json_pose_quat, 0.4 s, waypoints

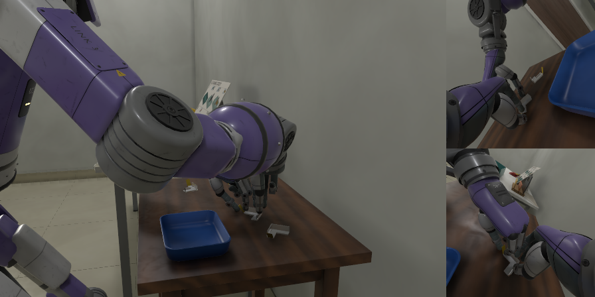R 494 -20 29, 0 6 -100, 33 94 6, 12, tips 16 33 124, 24 61 125, 6 61 125, -10 40 66. L 455 6 18, 40 0 -92, -77 55 -33, 0, tips 14 -36 124, 16 -58 125, 6 -43 74, -10 -40 66. Base. Camera 256 -712 331, 21 95 -23, 98 -22 0
{"right": {"position": [0.494, -0.020, 0.029], "rotation": [0.005, -0.168, -0.985, -0.032], "gripper": 0.012, "thumb": [0.016, 0.033, 0.124], "index": [0.024, 0.061, 0.125], "middle": [0.006, 0.061, 0.125], "ring": [-0.010, 0.040, 0.066]}, "left": {"position": [0.455, 0.006, 0.018], "rotation": [0.181, -0.464, 0.862, -0.095], "gripper": 0.000, "thumb": [0.014, -0.036, 0.124], "index": [0.016, -0.058, 0.125], "middle": [0.006, -0.043, 0.074], "ring": [-0.010, -0.040, 0.066]}, "base": [0.000, 0.000, 0.000]}

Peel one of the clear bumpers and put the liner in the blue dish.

{"right": {"position": [0.493, -0.020, 0.016], "gripper": 0.013, "thumb": [0.015, 0.033, 0.124], "index": [0.023, 0.061, 0.125]}, "left": {"position": [0.458, 0.008, 0.016], "thumb": [0.015, -0.040, 0.124], "index": [0.017, -0.053, 0.125]}}
